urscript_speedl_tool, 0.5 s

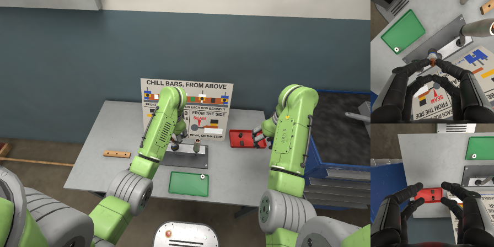R 318 611 333, 0 100 0, -100 0 8, 35, tips 18 -26 146, 18 26 146, -18 26 146, -18 -25 146. L -43 670 392, 0 100 -1, -75 0 66, 9, tips 19 13 146, 18 -12 146, -18 -6 143, -18 6 143. Base. Head 5 55. Camera 1652, 0 82 57, 100 0 0

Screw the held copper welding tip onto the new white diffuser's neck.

speedl(in_tool([0.000, 0.000, 0.000, 0.00, 0.00, 0.00]), a=5) # right
rq_move(183) # right
set_thumb([0.000, 0.000, 0.000]) # right
set_index([0.000, 0.000, 0.000]) # right
set_middle([0.000, 0.000, 0.000]) # right
set_ring([0.000, 0.000, 0.000]) # right
speedl(in_tool([0.004, -0.014, 0.000, -0.01, -0.01, 0.73]), a=5) # left
rq_move(255) # left
set_thumb([0.000, 0.000, 0.000]) # left
set_index([0.000, 0.000, 0.000]) # left
set_middle([0.000, 0.000, 0.000]) # left
set_ring([0.000, 0.000, 0.000]) # left
set_base([0.000, 0.000, 0.000])
set_head([0.00, 0.00])
